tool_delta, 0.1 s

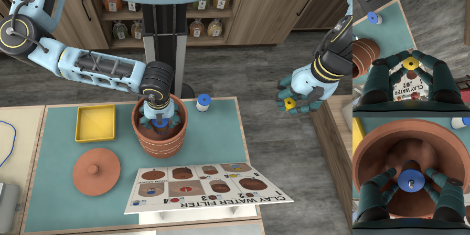R -33 612 256, 0 100 0, 100 0 7, 57, tips 18 -37 131, 19 36 131, -19 36 131, -19 -36 131. L 304 468 248, 0 100 0, 95 0 -32, 4, tips 20 8 129, 19 -12 130, -19 -13 130, -19 11 130. Base. Camera 818, 3 92 40, 100 -3 0

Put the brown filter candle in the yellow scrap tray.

R500500509500500500502t500499500i500501500m500501500r500499500 L500500500500500500496t499493497i500512494m500514494r500486493 B500500500
